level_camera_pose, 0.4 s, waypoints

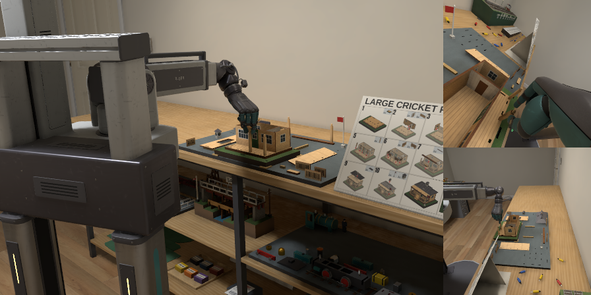R 77 427 1718, 0 100 0, 64 0 -77, 4, tips 15 31 122, 15 65 123, 6 36 86, -9 31 78, -18 32 69. Base. Camera 550, -1 27 96, 100 5 0
R519607679500600500564500423004t500500500i500500500m500500500r500500500l500500500 B500500500

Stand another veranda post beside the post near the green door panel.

R527594684501600500577499436004m500500499l500501500 B500501500
